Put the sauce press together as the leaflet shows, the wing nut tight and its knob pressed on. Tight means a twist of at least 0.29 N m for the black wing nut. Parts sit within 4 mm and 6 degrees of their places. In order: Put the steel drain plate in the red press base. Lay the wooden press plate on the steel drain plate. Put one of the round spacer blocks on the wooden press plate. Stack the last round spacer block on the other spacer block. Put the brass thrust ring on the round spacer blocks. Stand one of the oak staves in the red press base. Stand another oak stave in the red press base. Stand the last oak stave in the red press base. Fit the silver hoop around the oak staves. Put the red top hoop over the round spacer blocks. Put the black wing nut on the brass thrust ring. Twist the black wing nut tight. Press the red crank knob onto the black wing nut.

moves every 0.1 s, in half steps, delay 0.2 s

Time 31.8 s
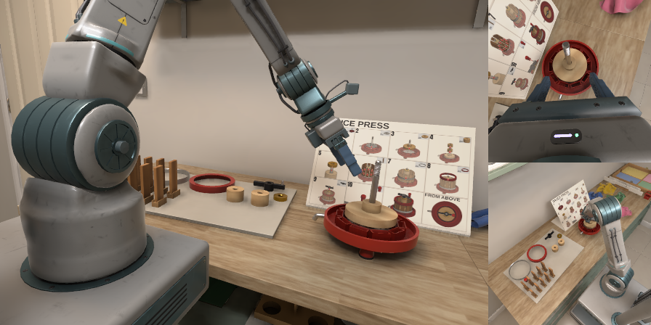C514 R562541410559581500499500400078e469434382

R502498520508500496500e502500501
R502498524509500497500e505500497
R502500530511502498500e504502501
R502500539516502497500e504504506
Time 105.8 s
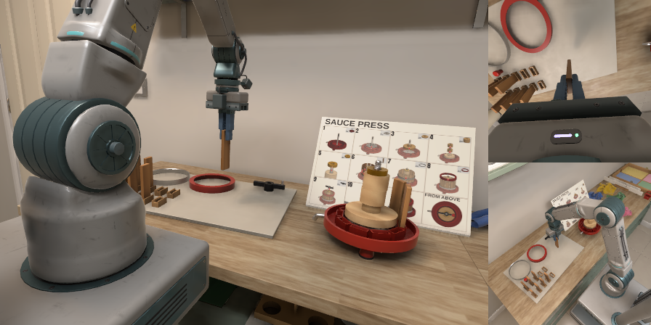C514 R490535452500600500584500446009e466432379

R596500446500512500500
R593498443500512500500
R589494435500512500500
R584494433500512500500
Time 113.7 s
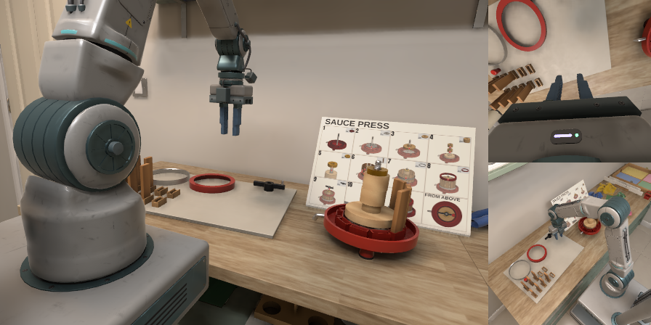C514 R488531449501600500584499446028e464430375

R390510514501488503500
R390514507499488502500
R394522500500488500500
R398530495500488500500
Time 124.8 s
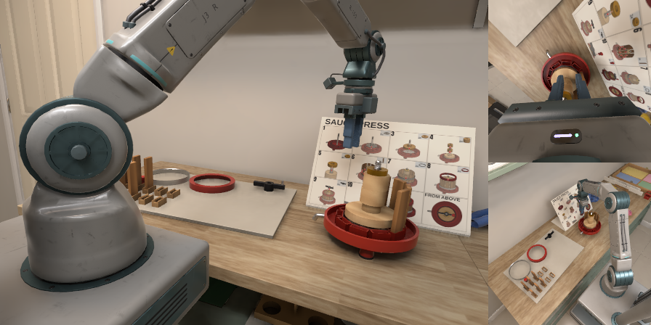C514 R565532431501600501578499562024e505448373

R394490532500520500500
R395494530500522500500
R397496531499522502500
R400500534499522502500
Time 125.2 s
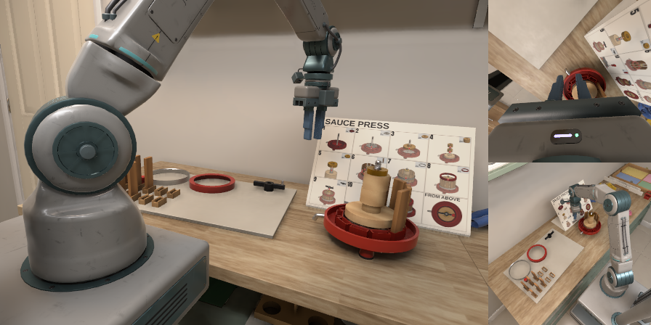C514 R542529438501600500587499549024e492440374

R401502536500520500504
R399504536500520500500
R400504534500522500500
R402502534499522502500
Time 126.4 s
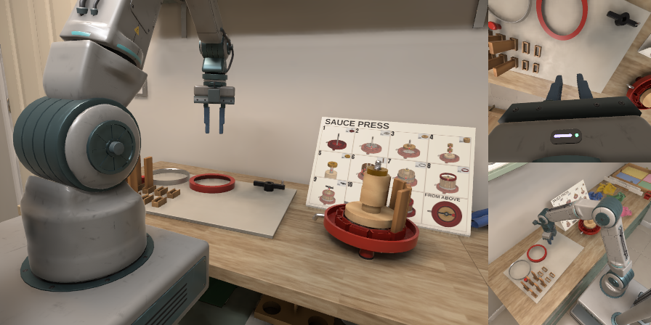C514 R476532459500600500600500503028e465433381

R393506529500520500500
R394516526500520500500
R395528524502522501500
R397536524502522501500
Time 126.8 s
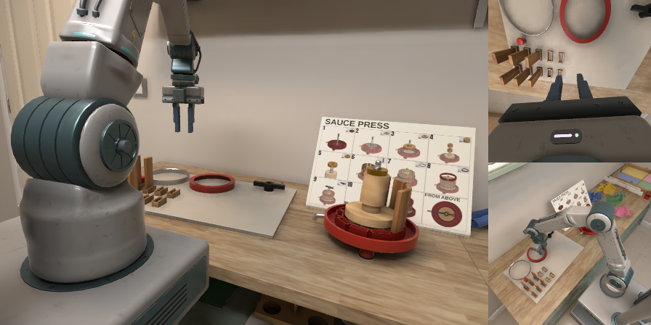C514 R453533465501600500599499487028e458434386

R405542525499520502500
R422548524499518502500
R443552519502516501500
R467548510502508501500
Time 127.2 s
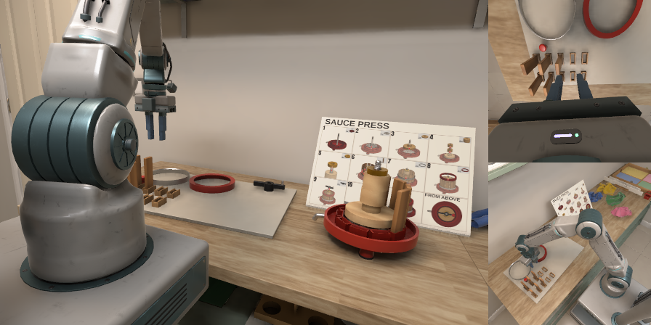C514 R432541470500600500596500472028e450438395

R487536502
R500520500
R502508501
hold
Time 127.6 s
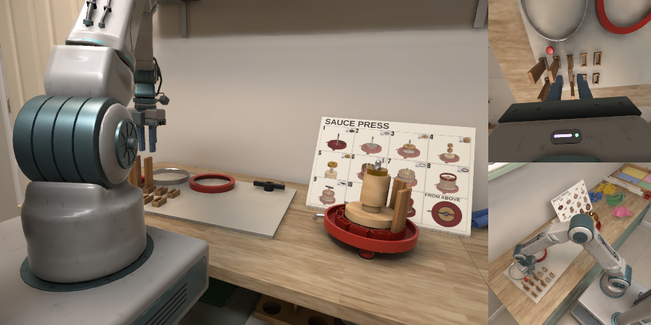C514 R425550472500600500594500467028e446443401

hold
hold
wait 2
R501514498
R500526494
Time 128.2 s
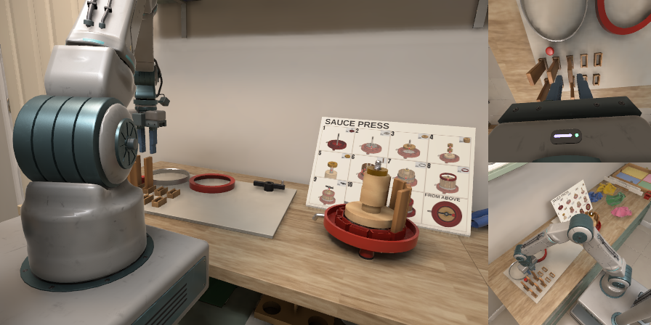C514 R426551472500600500594500467028e446443402

R501534496
R501532498
R501530498e506512515
R501526498
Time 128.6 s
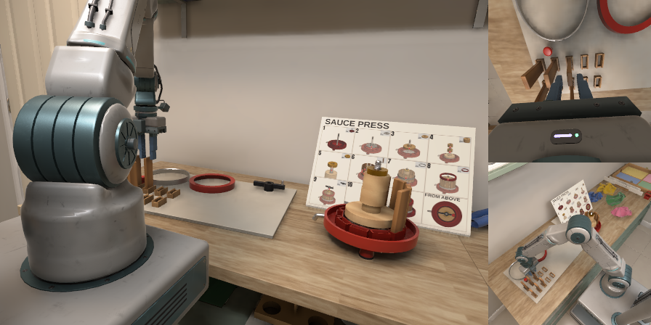C514 R426557472500600500594500467028e446445403

R500516500
hold
R500500500
R501500498500500500472
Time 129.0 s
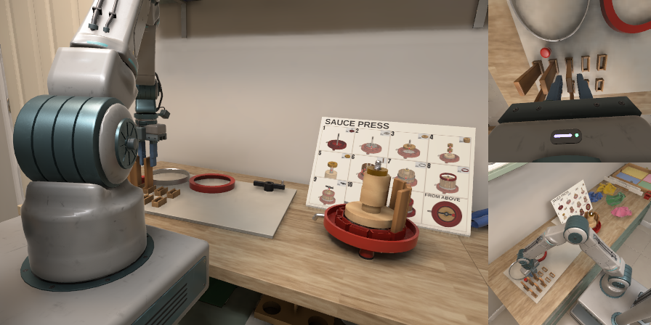C514 R426561471500600500594500467028e446447406

hold
hold
hold
hold
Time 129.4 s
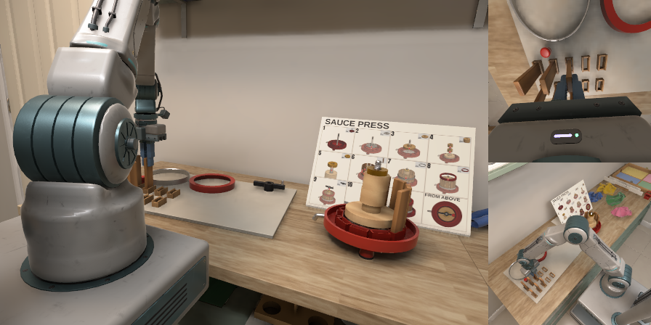C514 R426561471500600500594500467009e446447406

hold
R501478503
R503454503
R512440496500506500500
R527438488500510500500
R552440484500516500500
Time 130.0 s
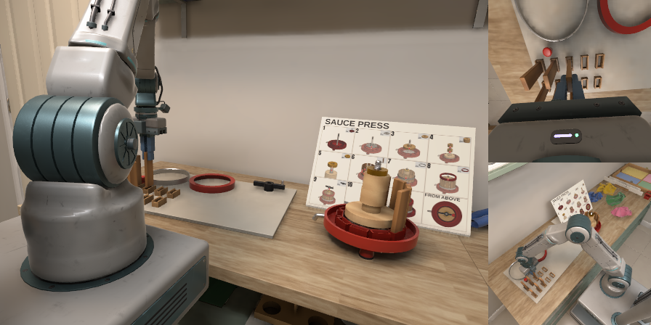C514 R426555472500600500594500466009e447445404

R576444481500520500500
R592454476500522500500
R598462472498522499500
R600470472498522499500
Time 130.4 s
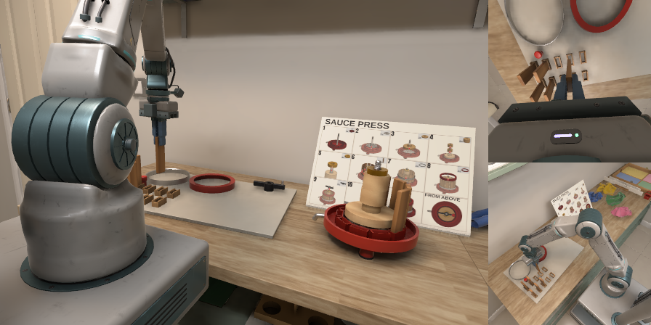C514 R439542468500600501589500455009e450438395

R604476474500522500500
R606480474500524500500
R604484474500524500500
R603488469498522499500
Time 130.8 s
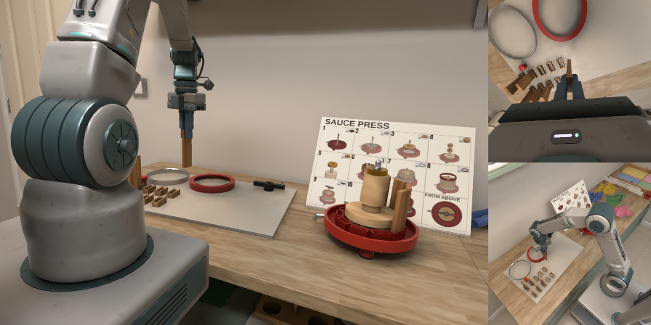C514 R461536462500600501580500440009e456434386

R603492463498522499500
R603492459500522500500
R601492456500524500500
R598492455500524500500
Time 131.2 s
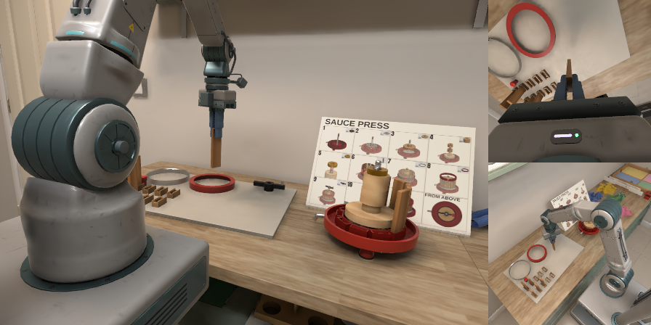C514 R483534455500600500569500427009e462432381

R596496454501522498500
R597496450501522498500
R596494446500522500500
R593494443500522500500
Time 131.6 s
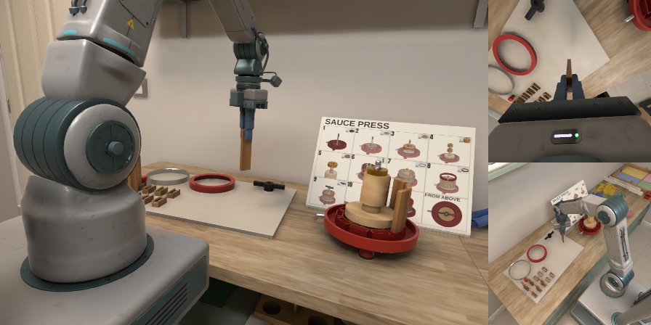C514 R504533445500600500555500417009e467431377

R589496441498524499500
R586494438498524499500
R587494436500522500500
R587494436500522500500
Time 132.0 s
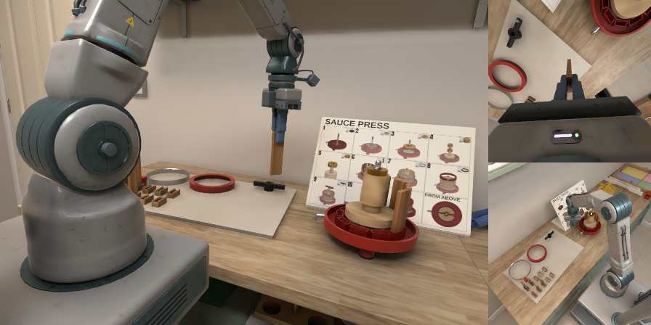C514 R524531432500600500540500408009e472432374

R588494439500522500500
R586500440500522500500
R586508438501524498500
R582512437499524497500
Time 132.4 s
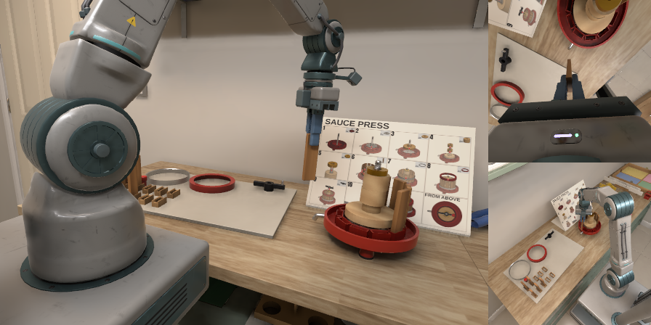C514 R543530419499600500524500403009e478433372

R580516438498522499500
R580526438500522500500
R579538436500522500500
R568548443501520498500e555530493
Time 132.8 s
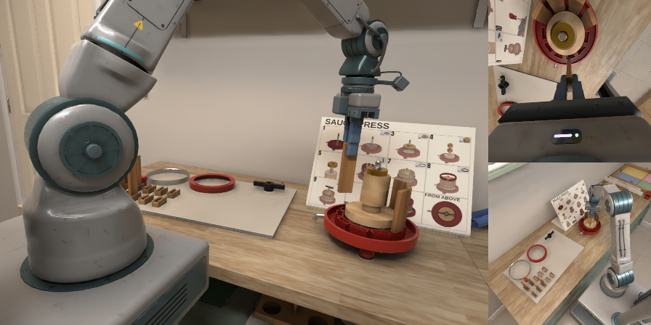C514 R561533405500600500507500400009e487437372

R553552457501518498500
R532546475
R513538492500504500500
R503522497
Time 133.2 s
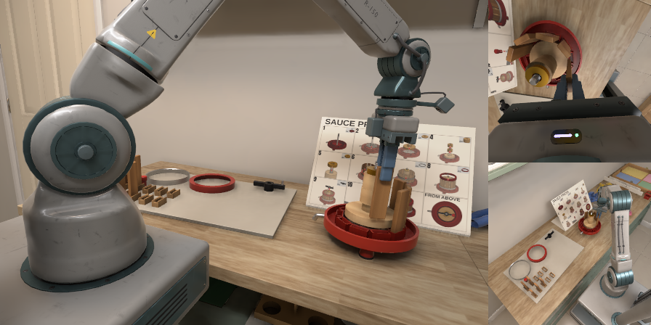C514 R574544394500600500493500400009e499443371

R501508498
hold
hold
hold
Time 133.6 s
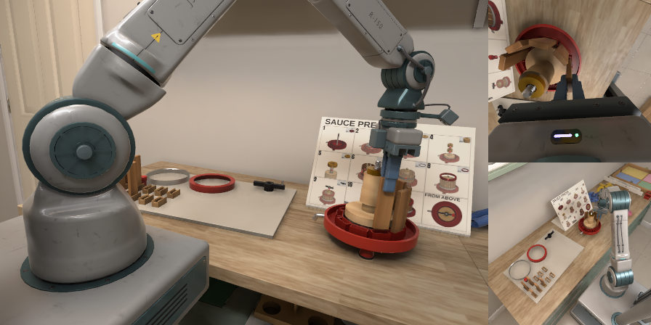C514 R575548393500600500492500400009e502445372

R500500500
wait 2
R500502500
R502504501
R502508501
R502510501
R500512500
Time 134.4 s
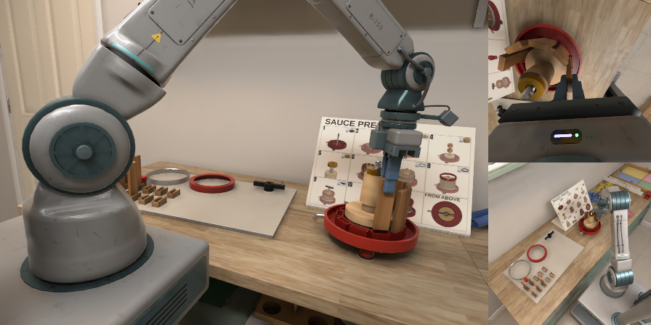C514 R576548394500600500492500400009e502446372

R501512498
R501510498
R500510500
R500508500
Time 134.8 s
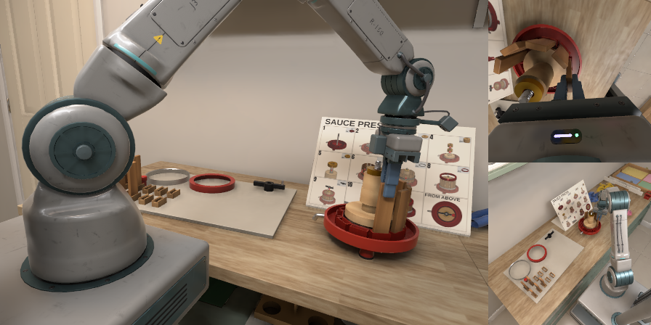C514 R576551393500600500492500400009e503447372

R500508500
R502508501
R501510503
R501510503
